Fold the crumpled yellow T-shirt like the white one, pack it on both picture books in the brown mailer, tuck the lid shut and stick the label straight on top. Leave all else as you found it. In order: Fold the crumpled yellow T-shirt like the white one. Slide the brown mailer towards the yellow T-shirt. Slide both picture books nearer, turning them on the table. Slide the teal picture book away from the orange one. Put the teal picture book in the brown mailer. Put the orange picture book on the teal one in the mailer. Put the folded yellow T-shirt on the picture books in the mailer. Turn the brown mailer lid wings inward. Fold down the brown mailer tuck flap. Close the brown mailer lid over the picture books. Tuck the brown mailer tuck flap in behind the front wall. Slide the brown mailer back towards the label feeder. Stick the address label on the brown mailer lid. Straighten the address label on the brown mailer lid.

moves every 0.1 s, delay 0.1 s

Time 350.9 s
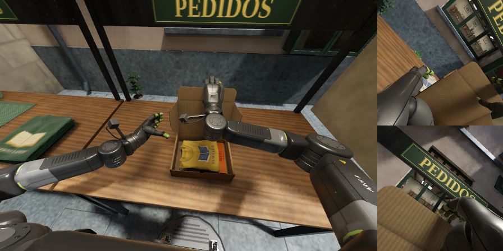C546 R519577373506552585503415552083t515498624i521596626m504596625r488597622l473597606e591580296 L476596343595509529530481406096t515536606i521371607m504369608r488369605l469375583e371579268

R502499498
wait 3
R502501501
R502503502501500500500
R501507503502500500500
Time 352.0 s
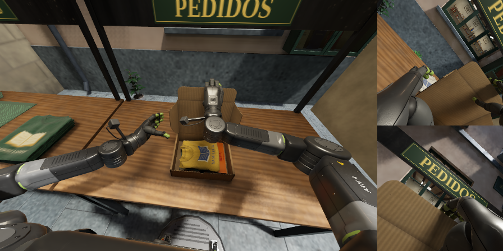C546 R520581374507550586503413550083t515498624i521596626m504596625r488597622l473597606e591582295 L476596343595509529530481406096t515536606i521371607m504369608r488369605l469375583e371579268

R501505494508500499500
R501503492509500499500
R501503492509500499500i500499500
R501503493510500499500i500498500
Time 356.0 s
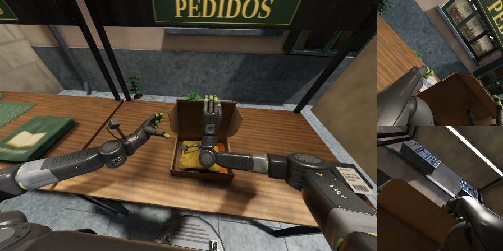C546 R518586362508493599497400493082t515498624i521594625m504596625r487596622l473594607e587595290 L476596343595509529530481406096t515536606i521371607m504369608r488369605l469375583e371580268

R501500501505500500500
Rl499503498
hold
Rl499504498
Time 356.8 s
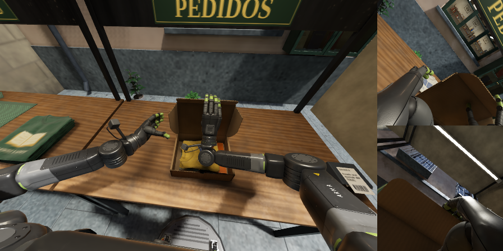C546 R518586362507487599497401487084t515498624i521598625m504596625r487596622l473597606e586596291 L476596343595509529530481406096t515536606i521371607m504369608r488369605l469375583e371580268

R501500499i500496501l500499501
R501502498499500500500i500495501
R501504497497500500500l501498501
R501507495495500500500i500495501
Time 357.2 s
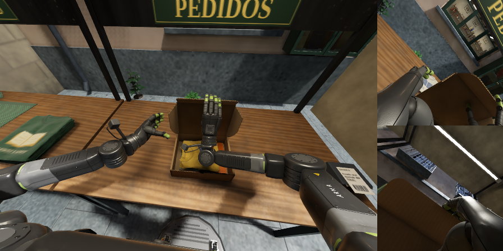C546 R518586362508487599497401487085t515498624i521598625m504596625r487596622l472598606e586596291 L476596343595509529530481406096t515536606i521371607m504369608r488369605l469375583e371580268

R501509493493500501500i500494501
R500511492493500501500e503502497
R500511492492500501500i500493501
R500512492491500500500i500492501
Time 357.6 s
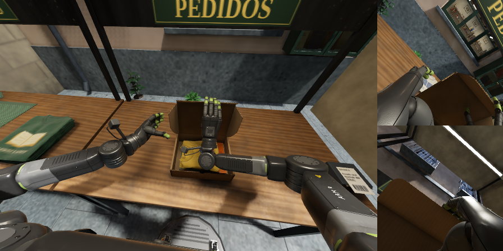C546 R518589360507495600498400495085t515498624i521599625m504596625r487596622l473597606e587597289 L476596343595509529530481406096t515536606i521371607m504369608r488369605l469375583e371580268

R501512492489500501500
R501513492489500501500i500492501
R501512492489500501500l499499500
R501511492488500500500
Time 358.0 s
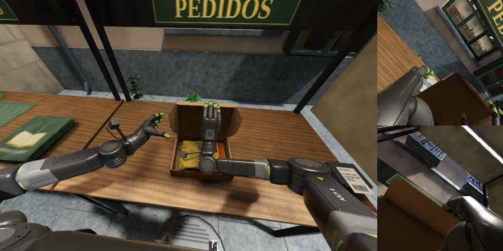C546 R518593357507507599499400507084t515498624i521597625m504596625r487596622l473598606e589598288 L476596343595508529530481406096t515536606i521371607m504369608r488369605l469375583e371580268

R501509492488500501500
R500506492488500501500l499502500
R500503492488500501500l500501500e504498499
R501501492488500500500i499493502m500498500e504496500
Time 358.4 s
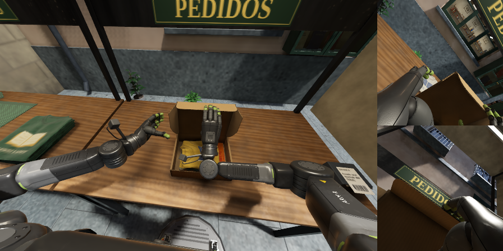C546 R518597354507521598500402521084t515498624i521596625m504597625r487597622l472597606e590599286 L476596343595509529530481406096t515536606i521371607m504369608r488369605l469375583e371580268

R501500492488500501500e504496500
R501500492488500501500
R502502493489500501500m500497500
R502506493490500501500
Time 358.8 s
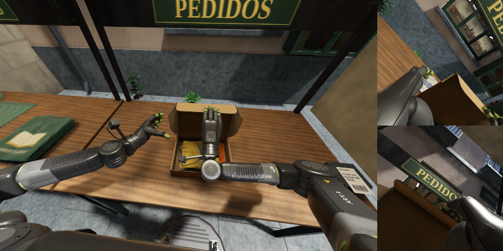C546 R517597350507535593501406535084t515498624i521597626m504598625r487597622l472598606e592598286 L476596343595508529530481406096t515536606i521371607m504369608r488369605l469375583e371580268

R502511493491500500500
R501512495493501500500i500492501
R502511497495501500500m500497500
R502509499i500492500
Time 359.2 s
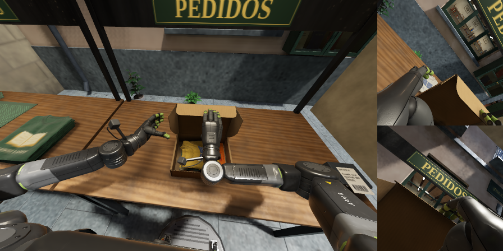C546 R517600348506545589502411545084t515498624i521596626m504597625r487597622l472598606e592599285 L476596343595509529530481406096t515536606i521371607m504369608r488369605l469375583e371580268

R502508499i500493500m500497500
hold
R502504500
hold
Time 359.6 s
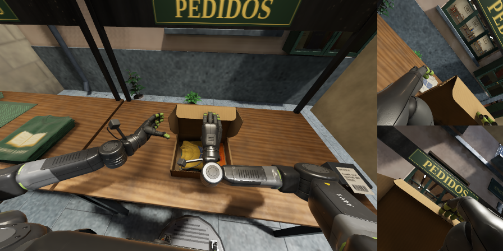C546 R517602347507546589502411546083t515498624i521595625m504596625r487597622l472598606e592600284 L476596343595509529530481406096t515536606i521371607m504369608r488369605l469375583e371580268

Rm499497501
hold
R502504501498500500500i499495501
R502506500497500500500
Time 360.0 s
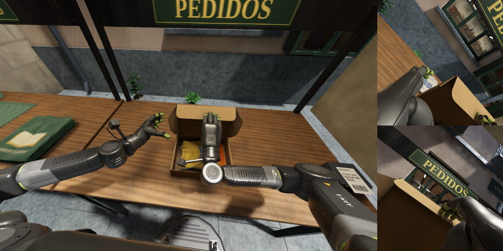C546 R517602347507546589502411546083t515498624i521595625m504596625r487597622l472598606e592600284 L476596343595509529530481406096t515536606i521371607m504369608r488369605l469375583e371580268

R502509500496500501500
R501510500495500501500m500496500
R501510500495500501500
R501509501495500500500i500496501m500495500
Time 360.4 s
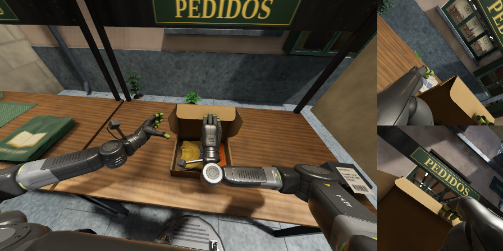C546 R517605347506549587502413549083t515498624i521595626m503597626r487597622l472598606e592600284 L476596343595509529530481406096t515536606i521371607m504369608r488369605l469375583e371580268

R501506501496500500500
R501500499i500498501
R501492496i500503500m501500500
R501485493i500504499m500503500
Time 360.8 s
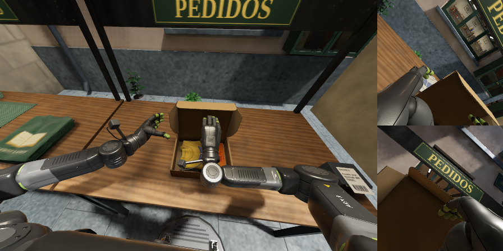C546 R517607347506553585502415553079t515498624i520591626m503593626r487597622l472598606e592601283 L476596343595509529530481406096t515536606i521371607m504369608r488369605l469375583e371580268

R501483491i500504499e500494505
R500482490499501500500
R500483489
R499484487498500500500
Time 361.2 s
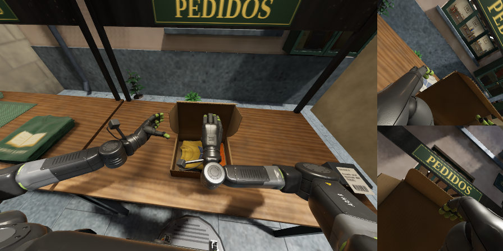C546 R517602344506553584503415553083t515498624i521596626m504596626r487597622l472598606e592599285 L476596343595509529530481406096t515536606i521371607m504369608r488369605l469375583e371580268

R500486486498500500500e498507496
R500487485497500501500e496513491
R500489485497500501500e494517489
R500489486497500500500e494513492
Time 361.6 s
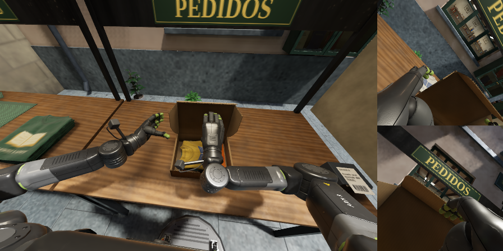C546 R517597339506556583503417556083t515498624i521596626m504596626r487597622l472598606e591601284 L476596343595509529530481406096t515536606i521371607m504369608r488369605l469375583e371580268

R500492488498500500500e495511494
R501494491e495510495
R501497493499500500500e497509495
hold
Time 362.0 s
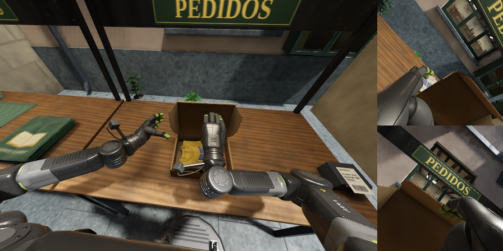C546 R516594334506559581503419559083t515498624i521596626m504596626r487597622l472598606e589605281 L476597343595508529530481406096t515536606i521371607m504369608r488369605l469375583e371580268

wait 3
R501499500
hold
R501499501
hold
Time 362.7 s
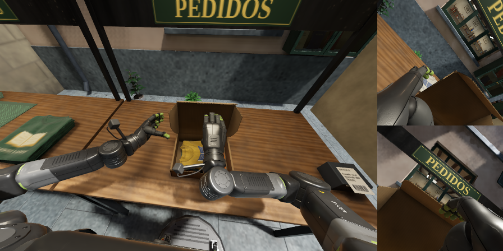C546 R516593333506559580503419559083t515498624i521596626m504596626r487597622l472598606e588607280 L476596343595509529530481406096t515536606i521371607m504369608r488369605l469375583e371580268

hold
hold
hold
B492500500
B478500500
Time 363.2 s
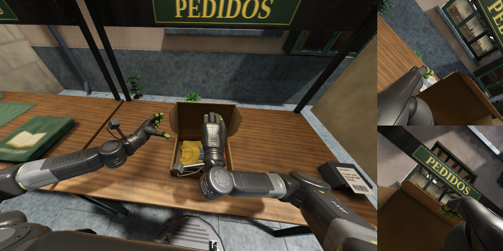C546 R516593334506559580503419559083t515498624i521596626m504596626r487597622l472598606e588606281 L476596343595509529530481406096t515536606i521371607m504369608r488369605l469375583e371580268

B464500500
R500496491 B459500500
B462500500
B475501500
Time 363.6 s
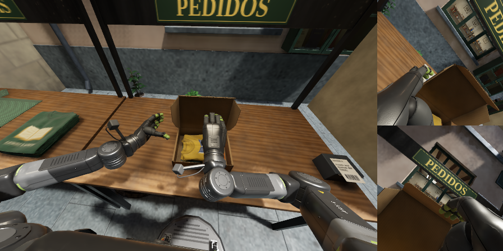C546 R516593333506559581503419559083t515498624i521596626m504596626r487597622l472598606e588607283 L476596342595508529530482406096t515536606i521371607m504369608r488369605l469375583e371579270

hold
hold
hold
hold
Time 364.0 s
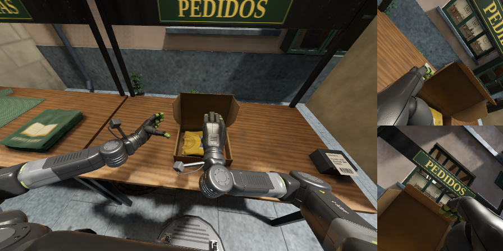C546 R516593335506559580503420559083t515498624i521596626m504596626r487597622l472598606e589606281 L476597344595509529530481407096t515536606i521371607m504369608r488369605l469375583e372580269

hold
hold
hold
hold
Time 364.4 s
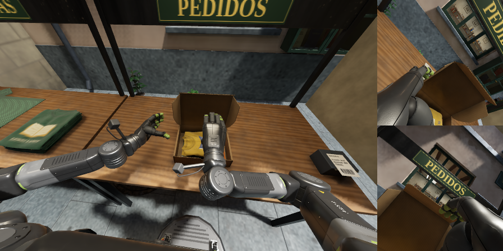C546 R516593334506559581503419559083t515498624i521596626m504596626r487597622l472598606e588607281 L476596343595508529530481406096t515536606i521371607m504369608r488369605l469375583e371580269

hold
hold
hold
R505499500499499504500t500498500i500502500m500503500r500502500l500501499 L500499501t501498502i500502502m500503502r500502502l501502502
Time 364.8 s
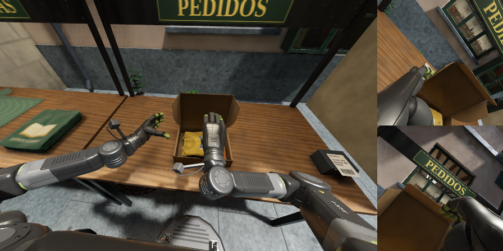C546 R516593334506559580503419559083t515498624i521596626m504596626r487597622l472598606e588606280 L476596343595509529530481406096t515536606i521371607m504369608r488369605l469375583e371580268

R511499500498497508500 L499499503501501501500t500493507i500507507m500508507r500508507l502506507
R519499502497496513500 L498499507501502501500t500488510i500511510m500512510r500512510l502509510
R524500503496495517500l501499501 L497498509501503502500t500489508i500512509m500512509r500513510
R527499504496494519500 L497498510501503502500t500491505i500514509m500513508r500513509l501508508e499492503
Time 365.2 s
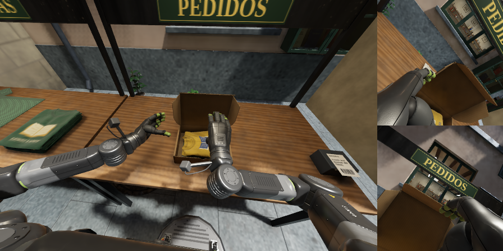C546 R520593334496562579510422562088t515496624i521598626m504598626r487599622l472598605e593606278 L475596345596509527528482406096t515528614i521378615m504378616r488378612l471382591e371579268

R528499504495493520500 L496498510502503502500t500495503i500514508m500513507r500513508l501510508e499491504
R528499504496493520500l500501500 L497499509502504502500t500496502i500512507m500512506r500513505l500511508e499492504
R527501505495493520500 L496500509t500497502i500512504m500511503r500513502l500510507e499494504
R527501506495493520500 L497499508501503502500t500496502i500509502m500510501r500505500l500509506e500495504
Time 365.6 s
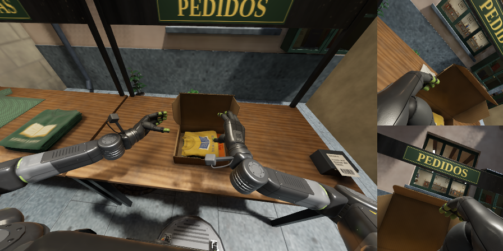C546 R529594336474562573523430568088t515496624i521598626m504598626r487599622l473597606e608601267 L473596348597511523524485404096t515520618i521394624m504394624r488394621l472393600e370577270

R527500507495494520500 L496499509501503502500t500493504i500502501m500504500r500505500e500495503
R529501507496494519500 L497498508502503502500t500492504i500502500m500503500r500502500l500502501e500495503
R530501507496494519500e531465469 L496498509502503501500t500490504l500501501e500495503
R533503507496493520500e529462470 L497499508501503501500t500499500i500501500
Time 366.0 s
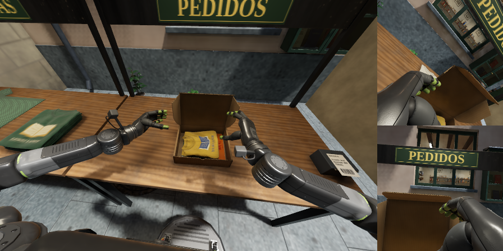C546 R538594338452557567533442574088t515496624i521598626m504599626r487599622l473597606e621593255 L472596351597513519521487403096t515513623i521401626m504400625r488401621l472400605e370575271

R534501507495494520500 L496499508501503502500t500493502i500504501m500503501
R535503507495494520500 L496499508501502502500t500495501i501500500m500500501
R535501507495493520500 L495498508501502502500i500501500
R533503508496493520500 L496498507501502501500i500498499m500499500
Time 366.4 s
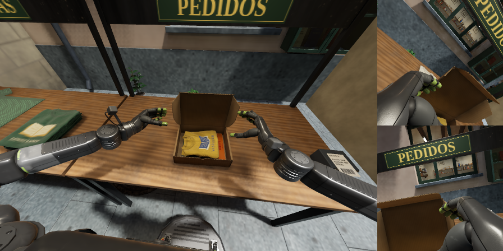C546 R550594341434546559540456580088t515496624i521598626m504599626r487599622l473597606e630581243 L470596354598514516518489402088t515506624i521403626m504402626r488401621l472402606e370573272

R531503509496493520500e504492483 L496498507501503501500
R526504511495494520500e501501489 L497499508501503501500
R522504512494494519500e497509493 L497499509501503502500
R516504513493493516500e496513499 L499499509500504502500
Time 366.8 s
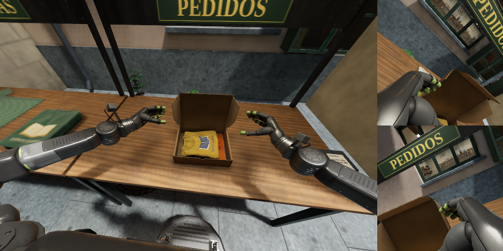C546 R560595344419531550542472586088t515496624i521598626m504599626r487599622l473597606e632578236 L469596357598516513514490402088t515504625i521402625m504402626r488401621l472402606e371573273

R511502513492493512500 L499499508498504503500
R505500512491493506500 L500499508496505505500
R503498510490493501500 L500498507495505506500
R503498509489494497500 L500497507494505506500e504472515
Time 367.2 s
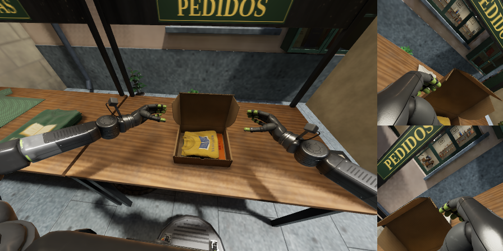C546 R563596349411524539537487592088t515496624i521598626m504599626r487599622l473597606e631580238 L469596360598521506509488401088t515504625i521402625m504402626r488401621l472402606e371569277

R504498509489494497500 L500498507494506506500e505476514
R505497509489494496500 L500499508493506507500e506478514
R505498510488493496500e500472519 L500498508493506507500
R504497512487492495500e497478521 L501498509492507508500
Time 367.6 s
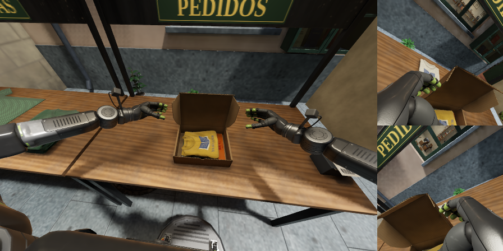C546 R565596352409532527528500596088t515496624i521598626m504599626r487599622l473597606e633567245 L469596362596528497503480402088t515504625i521402625m504402626r488401621l472402606e373559282

R503499514484491494500 L500497512491508509500
R503497516483490494500 L501496513490509510500
R503498517482489493500 L501497514490509511500
R502497518483489494500 L502497514490510511500
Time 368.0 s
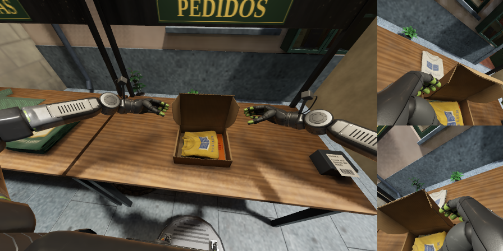C546 R566596357409542508517518597088t515496624i521598626m504599626r487599622l473597606e631560254 L469596366591538483496468405088t515504625i521402625m504402626r488401621l472402606e378553289

R502496518483490494500 L502497514490510510500
R502496517483490494500 L503496513490509510500
R502496516483490494500 L502496513490509510500
R501497514484490494500 L502496513491508509500
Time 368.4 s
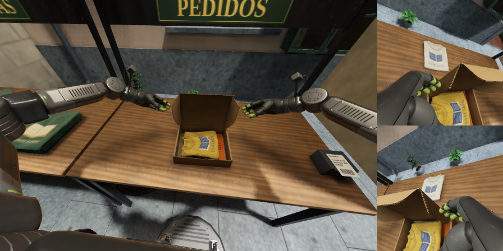C546 R567596362413548486506539592088t515496624i521598626m504599626r487599622l473597606e625556268 L469595371582546467490455412088t515504625i521402625m504402626r488401621l472402606e386548297

R500497513486491495500 L502497512492508508500
R499498510489493496500 L502498509494506507500
R499497508492495497500 L502498506495505505500
R499498504495497498500
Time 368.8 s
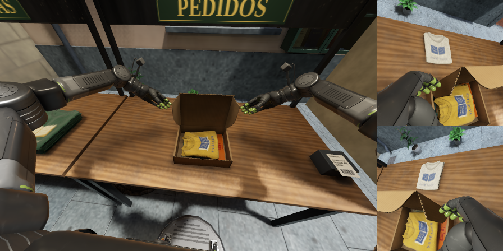C546 R568595366419549468500554584088t515496624i521598626m504599626r487599622l473597606e615553281 L470595375574550454487445418088t515504625i521402625m504402626r488401621l472402606e395546305

R499498500498498499500 L500499500499501501500
hold
hold
R500499499
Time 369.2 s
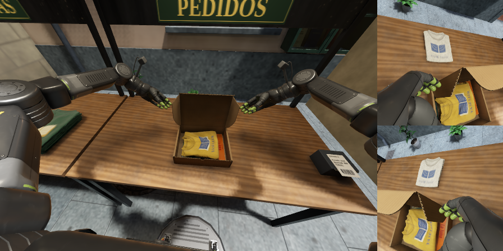C546 R567595367420549465498557582088t515496624i521598626m504599626r487599622l473597606e611553285 L470595375572550452486443419088t515504625i521402625m504402626r488401621l472402606e398546307

L500499499
hold
L499499498
hold
hold
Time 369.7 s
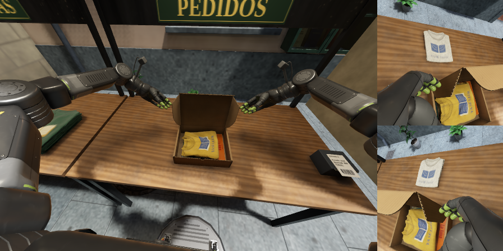C546 R568595367420549465498557582088t515496624i521598626m504599626r487599622l473597606e611553285 L470595375572550452486443419088t515504625i521402625m504402626r488401621l472402606e398546307

hold
R497499500 L502499500
R494499501 L506499500
R489499502 L511499500
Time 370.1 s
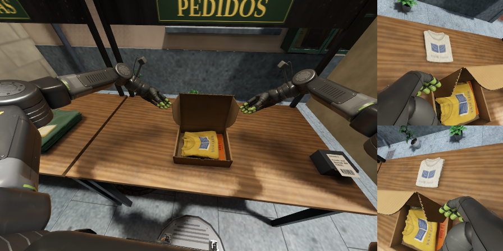C546 R567595368420549465498557582088t515496624i521598626m504599626r487599622l473597606e611553285 L470595376572550452486443419088t515504625i521402625m504402626r488401621l472402606e398546307

R487498502 L514499500
R484498501 L516499499
R484498500e496496503 L516499497e506504504
R483498498 L516498495
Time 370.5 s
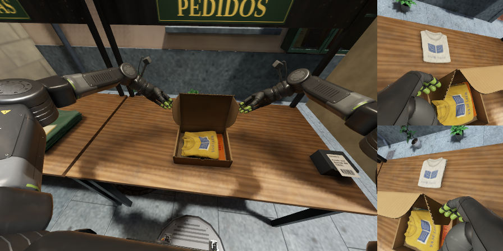C546 R562595369420549465498557582088t515496624i521598626m504599626r487599622l473597606e610553286 L475595376572550452486443419088t515504625i521402625m504402626r488401621l472402606e401546308

R484498497 L515498493
R486498494 L512498491
R490500491501500500500i502500500 L509500489
R494502487 L504501485i502501501
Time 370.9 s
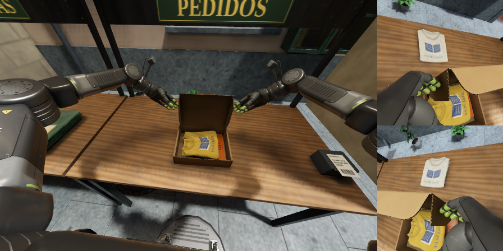C546 R557595368420549465499557582088t515496624i519598625m504599626r487599622l473597606e610551286 L480595374572551453487443419088t515504625i520401625m504402626r488401621l472402606e401546309

R496503483 L502502482501501500500
R496503482501499501500i502500500 L501503481i502502501
R497503482i502500500 L501504482501501499500
R497504482502499500500 L502504483501501499500i502502501
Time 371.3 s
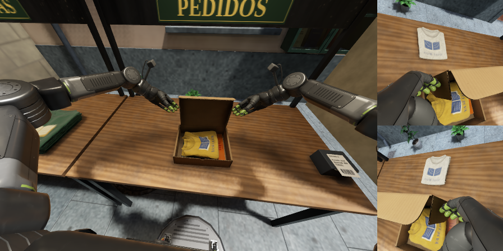C546 R556596363420549466499555583088t515496624i520599625m504599626r487599622l473597606e614551282 L480596369572551454487444418088t515504625i520401625m504402626r488401621l472402606e397545306

R497505482 L501504483
R498505483 L501504483501501500500i502502500
R499505484501500500500i501498500e509498489 L500505483502501500500i502503500
R499506485502500500500 L500506483e492498493
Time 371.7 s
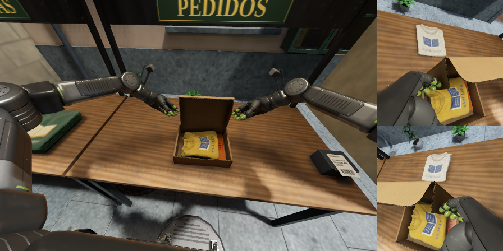C546 R555598357420550467499554584088t515496624i522599625m504599626r487599622l473597606e618552277 L480598363572552454487445417087t515504625i522402626m504402626r488401621l472402606e393546304

R498505485 L499506484502500499500e492498493
R498506486502499500500 L499504486502500499500
R499505489502500500500i499501500 L499504488i499499500
R499504491 L498503491501501500500i498498500
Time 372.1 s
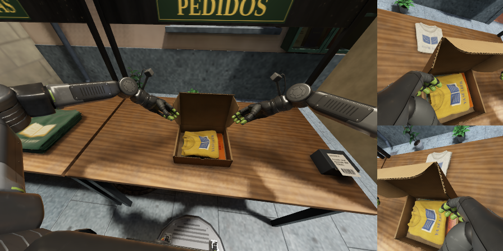C546 R554600352420551468499552586087t515495624i522597625m504599626r487599622l473597606e621551273 L480599358572553455486448416087t515504625i523403626m504402626r488401621l472402606e390544301

R500502493501500500500 L499502493501500500500
R500501495 L499501496
hold
hold
